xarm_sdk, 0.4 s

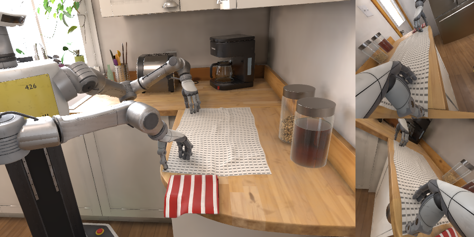R 501 360 19, 0 1 -100, -10 99 1, 68, tips 12 10 134, 25 94 136, 6 95 135, -11 95 131. L 152 734 20, 1 0 -100, -95 30 -1, 71, tips 11 -7 134, 25 -94 135, 6 -95 135, -11 -95 131. Camera 1133 -75 492, -74 55 -38, 62 78 -7
right.set_servo_cartesian([501.1, 360.5, 18.7, 179.4, -0.1, -174.1])
right.set_gripper_position(554)
right.move_thumb(11.9, 10.3, 134.4)
right.move_index(24.7, 93.6, 135.7)
right.move_middle(6.4, 94.7, 135.4)
right.move_ring(-11.2, 95.4, 131.3)
left.set_servo_cartesian([151.9, 734.4, 19.8, -179.2, 0.1, -107.3])
left.set_gripper_position(584)
left.move_thumb(11.5, -7.2, 134.1)
left.move_index(25.1, -94.4, 135.4)
left.move_middle(6.4, -94.9, 135.3)
left.move_ring(-11.3, -95.1, 131.2)

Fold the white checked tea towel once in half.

right.set_servo_cartesian([499.8, 360.5, 15.9, 179.4, -0.1, -174.2])
right.set_gripper_position(583)
right.move_thumb(11.6, 7.0, 134.3)
right.move_index(24.7, 94.5, 135.8)
right.move_middle(6.4, 94.5, 135.3)
right.move_ring(-11.3, 95.4, 131.3)
left.set_servo_cartesian([152.0, 734.7, 17.5, -179.2, 0.1, -107.3])
left.set_gripper_position(585)
left.move_thumb(11.2, -7.1, 134.0)
left.move_index(24.8, -94.4, 135.9)
left.move_middle(6.4, -95.0, 135.3)
left.move_ring(-11.3, -95.7, 131.1)
